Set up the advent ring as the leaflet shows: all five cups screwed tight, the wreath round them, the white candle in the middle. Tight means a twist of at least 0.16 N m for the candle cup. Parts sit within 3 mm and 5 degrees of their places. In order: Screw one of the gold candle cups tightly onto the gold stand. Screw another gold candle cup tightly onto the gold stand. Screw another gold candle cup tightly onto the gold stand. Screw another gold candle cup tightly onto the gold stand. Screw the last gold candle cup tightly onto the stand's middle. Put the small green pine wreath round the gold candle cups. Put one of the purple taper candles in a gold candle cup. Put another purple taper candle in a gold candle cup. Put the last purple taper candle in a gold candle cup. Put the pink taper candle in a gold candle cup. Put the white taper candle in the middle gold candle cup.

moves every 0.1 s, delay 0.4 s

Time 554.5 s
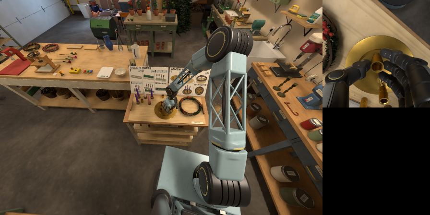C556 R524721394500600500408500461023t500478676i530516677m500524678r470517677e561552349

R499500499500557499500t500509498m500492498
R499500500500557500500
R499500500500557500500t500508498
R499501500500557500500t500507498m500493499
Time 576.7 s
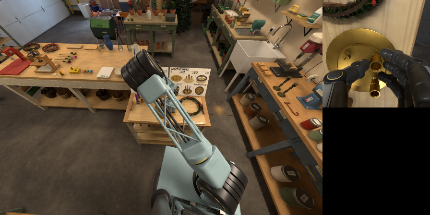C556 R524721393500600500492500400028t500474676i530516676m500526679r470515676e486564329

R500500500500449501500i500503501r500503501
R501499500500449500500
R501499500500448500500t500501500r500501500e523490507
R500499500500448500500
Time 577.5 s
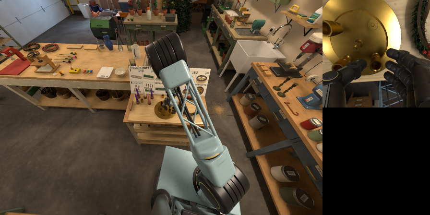C556 R524721393500600500599500489041t500467676i530530678m500531678r470530678e507553336

R499500500499448500500
R500500500499448500500
R500500500500448501500
R500500500500449501500
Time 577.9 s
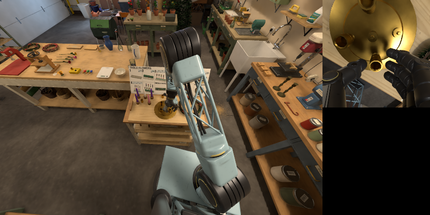C556 R524722393501600500580499560041t500467676i530530678m500531678r470530678e517550339

R501500499500449500500
R501500500500448500500
R500500500500448500500
R501499500499449501500
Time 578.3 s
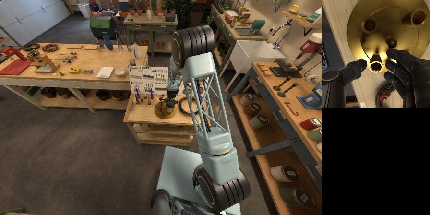C556 R524722393500600500516500599041t500467676i530530678m500531678r470530678e528549342

R500500499499450500500
R500500500500464500500
R500500500500483500500
hold
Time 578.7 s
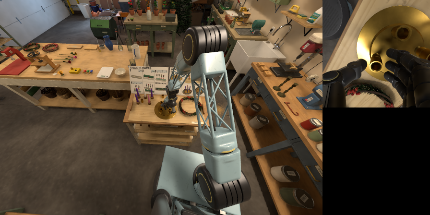C556 R524722393501600500444500583041t500467676i530530678m500531678r470530678e538549344

hold
Rm500499500r500499500
Rt500503500i500496500m500496500r500496500
Rt500507500i500493500m500492500r500492500
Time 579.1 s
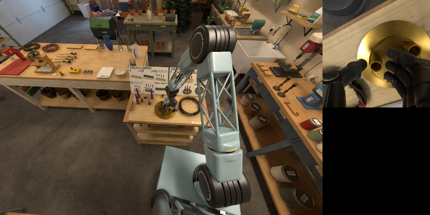C556 R524722394501600500415500552041t500467676i530530678m500531678r470530678e545549346

Rt500510500i500490500m500490500r500490500
Rt500511500i500489500m500488500r500489500
Rt500511500i500494500m500499500r500495500
Rt500499500i500495500m500501499r500495500
R500501499500510500500t500502499i500499500m500495498r500499500
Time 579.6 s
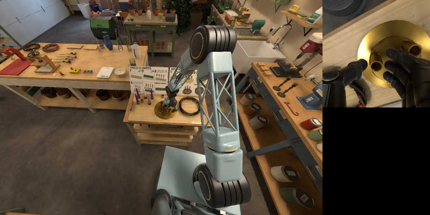C556 R524722394500600500415500553035t500469676i530527678m500528678r470527678e546549346

R500501499500524500500t500511495i500495498m500488497r500495498
R500500498500538500500t500521491i500491496m500483495r500491496
R500499498500549500500t500525489i500489495m500482494r500488495
R499499499500555500500i500492497m500481494
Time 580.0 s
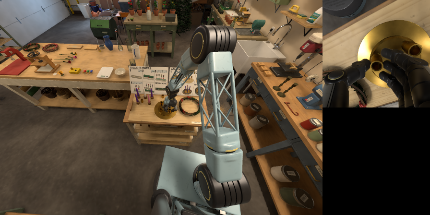C556 R524721394501600500415501553026t500476677i530518678m500525679r470518678e546549346

R499499500500556500500t500521491m500479494
R499499500500556500500i500498500m500478493
R499499501500556499500m500477493r500499500
R499499501500556499500i500499500
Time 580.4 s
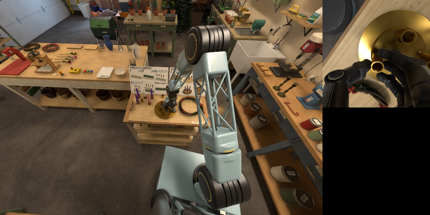C556 R524722393500600500451500587022t500480675i530510675m500525679r470510675e539549344

R499499501500556500500
R500499501500556500500
R500499501499556500500t500519492
R500499501499556500500m500478493r500500501
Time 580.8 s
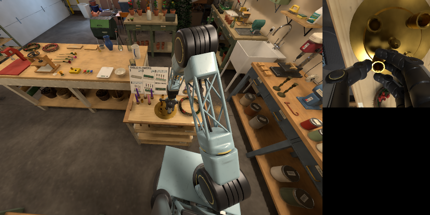C556 R524722392500600500530500595022t500481675i530506674m500526679r470505673e528549342

R501499501500556500500t500518493r500501501
R501499502500556500500t500517493i500501501e467511490
R502499502500555500500
R502500502500549500500t500516493m500478493
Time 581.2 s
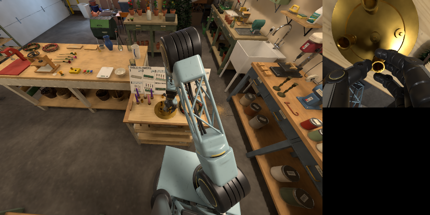C556 R523722393500600500585500553022t500481675i530505673m500525679r470505673e516550339

R502500502500542499500t500515494r500501501
R504500503500533499500i500501500m500479493
R504500502500527500500t500514494r500502500
R503500500500518500500t500513495r500501500
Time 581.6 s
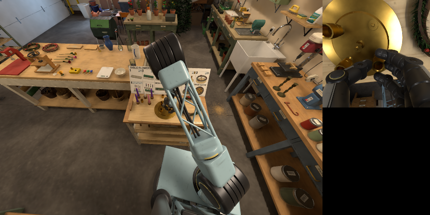C556 R523722393500600500597500475022t500481675i530506674m500526680r470505674e504554335

R502500499500508500500i500501500r500501500
hold
hold
Rt500509496m500485495
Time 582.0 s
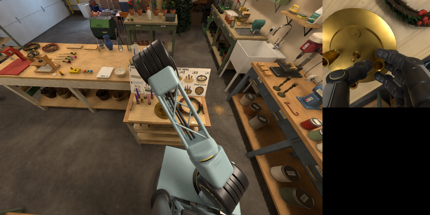C556 R523721394500600500565500424022t500481675i530507674m500526680r470506675e496558333

Rt500503499m500496499
Rt500499500m500501500
R501499499500499500500i500501500r500501500
R501495500500492500500m500501500r500502500
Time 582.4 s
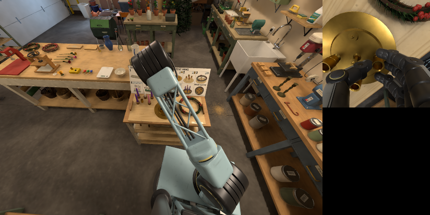C556 R523721394500600500560500420022t500480675i530508674m500526680r470507675e495558332

R501489500500482500500t500500499i500502500m500501500r500502500
R500482502500468500500t500497499i500504500m500504499r500504500
R498477504500455500500t500492500i500512502m500505499r500512502
R496477508499448500500t500489501i500518503m500506499r500518503
R495481513499446500500t500488501i500519503m500507499r500520503
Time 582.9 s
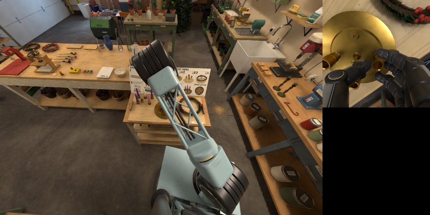C556 R523720394500600500566500425026t500478676i530508674m500528680r470508675e496557332

R494487519500445500500i500515502m500505499r500515502e521492507
R493493525500445500500m500502499r500509501
R492500529500445500500m500499499
R491505533499445501500i500502500m500498500r500502500
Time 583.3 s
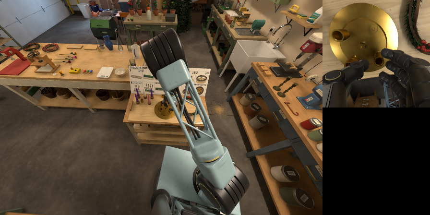C556 R522711396500600500598500481039t500471676i530521677m500533679r470521677e504549331

R490508535500445501500m500498500
R489509535500445501500
R488509534500445501500
R488508535500445501500
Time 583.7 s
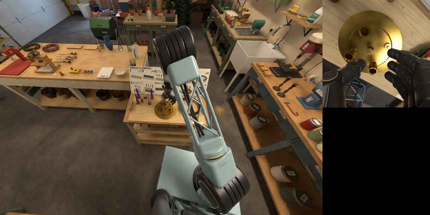C556 R519710407501600500582500557048t500465676i530533678m500535678r470533678e513548335

R489508535501445501500
R490507535501446501500
R490509534501447501500e518527521
R490510534500447500500e516530520
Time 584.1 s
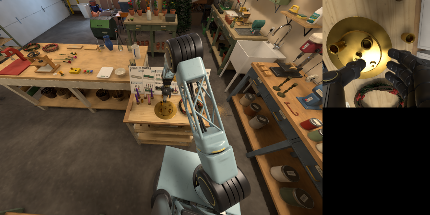C556 R515714422500600499515501599046t500464676i530533678m500534678r470533678e523556345

R490510529500448500500e518528518
R493507524501449501500e519524516
R496505516501450501500
R498505508501450501500
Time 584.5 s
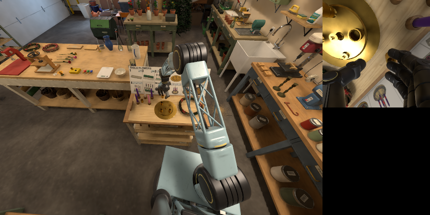C556 R510717436500600499441501581046t500464676i530533678m500534678r470533678e531566355

R499504502501458501500
R500502500500470500500
R500500500500484500500
R499500500500494500500
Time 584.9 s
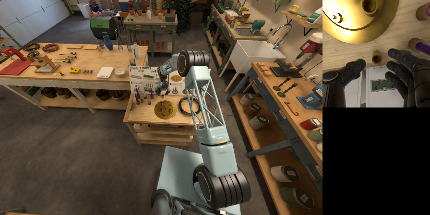C556 R508720445501600500402501519046t500464676i530533678m500534678r470533678e539577361

hold
hold
R500505499
R499511499
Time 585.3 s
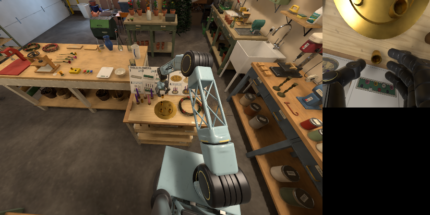C556 R507721446500600500402500482046t500464676i530533678m500534678r470533678e544579363

R499517500
R500518500
R500515499
R500510499
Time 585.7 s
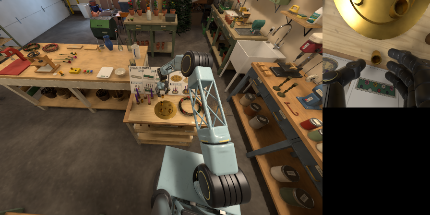C556 R508722446500600500402500481046t500464676i530533678m500534678r470533678e544580363

hold
hold
hold
hold
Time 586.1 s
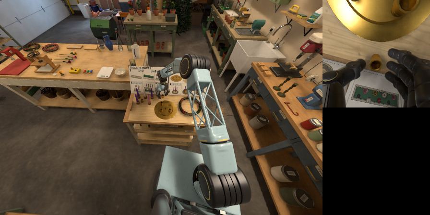C556 R507729445500600500402500481046t500464676i530533678m500534678r470533678e543584365

Rt500502500i500499500m500499500r500498500
Rt500505500i500495500m500495500r500495500
Rt500509500i500492500m500492500r500492500
Rt500511500i500489500m500489500r500489500
Rt500507500i500494500m500493500r500494500
Rt500507498i500497499m500497499r500497499
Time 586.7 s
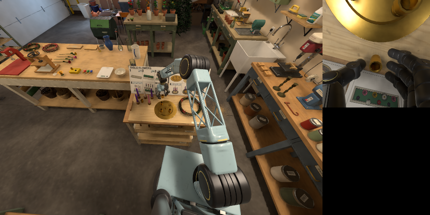C556 R507729445500600500402500481046t500464676i530533678m500534678r470533678e543585365

Rt500513495i500495498m500495498r500495498
Rt500522490i500491496m500490496r500490496
R500499499500499500500t500521491i500491497m500487496r500490497
R500493499500495500500t500519493i500491498m500482495r500491498
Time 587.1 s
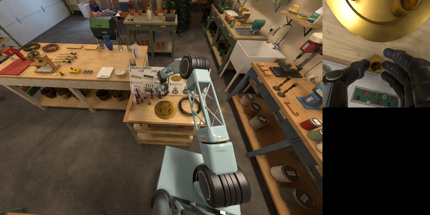C556 R507729445500600500402500481027t500474676i530523678m500524678r470523678e543585365

R502484497500488500500t500514495m500477493
R507474489500476500500t500512496
R514470478500464501500t500511496m500477493
R522474466500456501500t500509498i500501501m500481495r500500501
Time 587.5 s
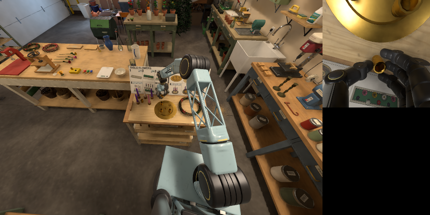C556 R507729445500600500402500480024t500483672i530515674m500530679r470514675e543585365

R528482456500452500500t500507498i500502501m500482495r500502501
R530490451499452500500t500506499i500503502m500483496
R529494452499456500500t500504498i500503501m500485496r500503501
R523500462499467500500t500503499i500504501m500486496r500504501
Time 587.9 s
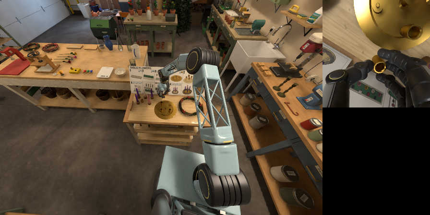C556 R511719439500600500417500444024t500483673i530511674m500530679r470510674e550576362

R516503475499478500500t500502499i500504501m500488497r500504502
R507505488499489500500
R503505496m500487496r500502501
Rt500505499m500487496
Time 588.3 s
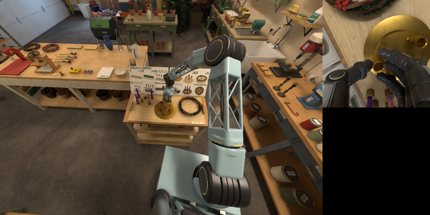C556 R522715420500600501469501405025t500480675i530514676m500528679r470513675e566562355

hold
hold
hold
R501502500
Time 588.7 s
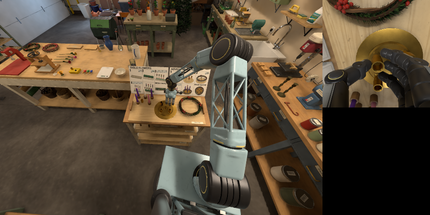C556 R525717415500600500483500401025t500478676i530517676m500526679r470516677e571560354

R501504500
R501506500
R500507500m500490497
R500506499
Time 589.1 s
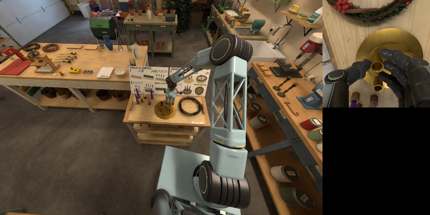C556 R525717415500600500482500402025t500477676i530517676m500525678r470517677e571561354

R500504499t500506498
R500502499
hold
hold
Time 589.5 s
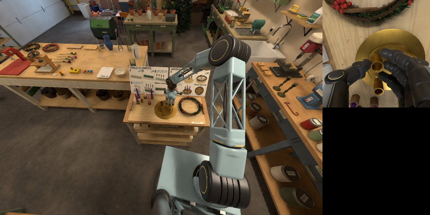C556 R525720415500600500482500402025t500477676i530517676m500525678r470517677e571562355

R500501499500514500500
R500501499500529500500
R500501498500542500500
R500501498500550500500
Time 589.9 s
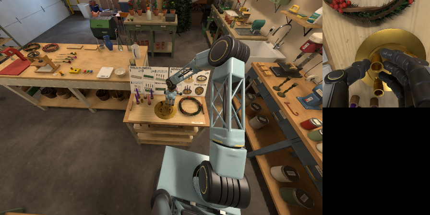C556 R525721415500600500482500402025t500476676i530517676m500524678r470517677e571563355

R500501499500555500500t500508498
R500502499499557500500r500499500
R500502499499558500500t500509497
R500501499500558500500
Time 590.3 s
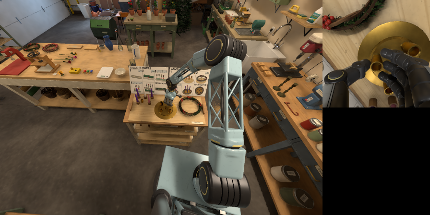C556 R526721415500600500442500419025t500476676i530517676m500524678r470517677e566561355

R499501499500557499500
R499501499500557499500t500507498m500491498e464498494
R499501499500558500500
R499501499500558500500
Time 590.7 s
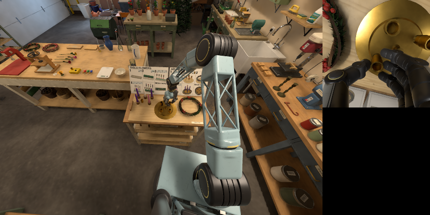C556 R526721415499600500401499487025t500477676i530517676m500525678r470516677e555558353

R500501500500557500500
R500502500500557499500
R500502500500557499500
R500502500500558500500
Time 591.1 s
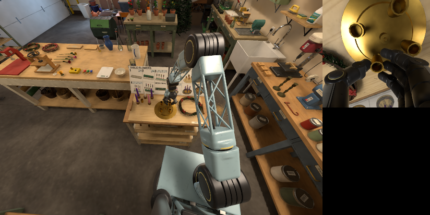C556 R526721414500600500424500565025t500477676i530517676m500525678r470516677e542556351

R500502500500558500500e467507494
R500502500500557500500
R500502500500556500500
R501502500500555500500
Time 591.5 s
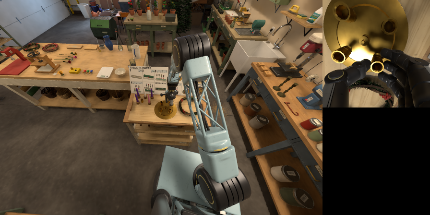C556 R526721414500600500495500600025t500477676i530517676m500525678r470516677e530557348

R501502500499554500500t500506498m500490497r500501500
R501502500499553499500
R501501500500552499500
R501501499500551499500t500507498e471513492
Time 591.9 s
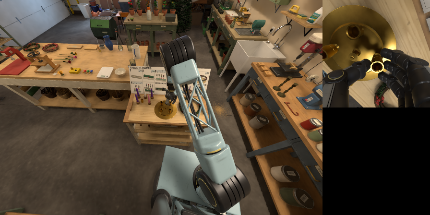C556 R525721414499600500570500572025t500477676i530517676m500525678r470516677e518559345

R501501499500550500500t500508497i500499500r500499499
R501501500500550500500
R501501500500549500500
R501501500500549499500t500509497e475516493
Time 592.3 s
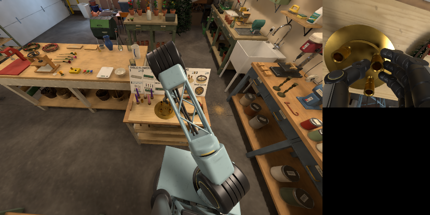C556 R525721414500600500599500513025t500476676i530517676m500525678r470516677e506563343

R501501500500548499500m500490497e473519492
R502501500500548500500t500510497e472521492
R502501499500548500500e469527491
R503501499500547499500e460538486
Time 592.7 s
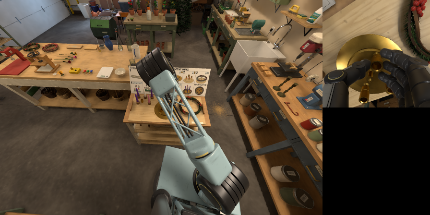C556 R525721414499600500578501437024t500477676i530516676m500524678r470515676e497568340

R502501499500545499500e459545485
R501500499500544500500t500509497e472533489
R501501499500533500500
R501501498500516500500
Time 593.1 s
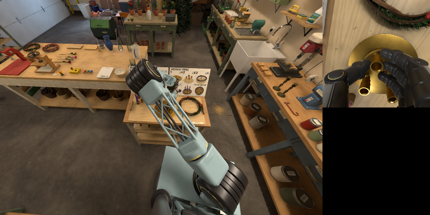C556 R525722415499600500528500404023t500477676i530516676m500523678r470515676e485577337

R501500498
hold
Rm500492498
Rt500504499m500496499
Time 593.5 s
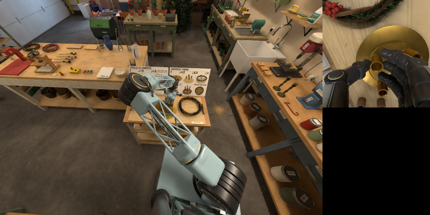C556 R525721415500600500467500406023t500477676i530516676m500523678r470515676e473589332

R501500498t500499500m500499500
R501499498i500501500m500501500r500501500
R500498498499499500500
R500498499499488500500t500500499i500502500m500502500r500502500
R500499500500473500500t500499500i500503500m500502500r500503500e505493502
R500500500500461500500t500496499i500507500m500505500r500507500
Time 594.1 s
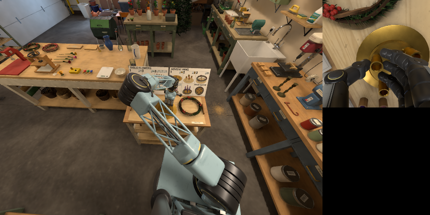C556 R525721415500600500466500406024t500476676i530516676m500523678r470515676e473589332

R500500499500457500500t500492499i500511501m500508500r500511501e508489503
R500500499500456501500t500492499i500510501m500506500r500511501
R501500500500456500500t500495500i500507501m500503500r500508501
R501500500500456500500t500499500r500504501e531469511
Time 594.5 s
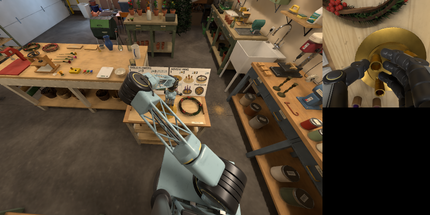C556 R525721414500600500477500403028t500474676i530517676m500525678r470517676e475588333

R499500500500455500500i500502501m500499500r500502501e548457516
R501498501500454501500e547462515
R500498500500452501500
R499499499500451500500
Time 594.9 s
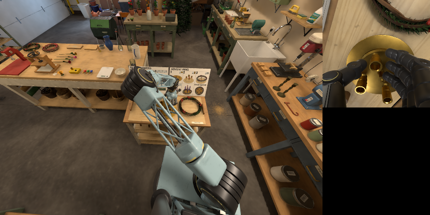C556 R526721414500600500545500410042t500467675i530528677m500532678r470528677e479582335

R499499499500451500500
R501500500500451500500
R501500500500450500500
R500500500500449500500
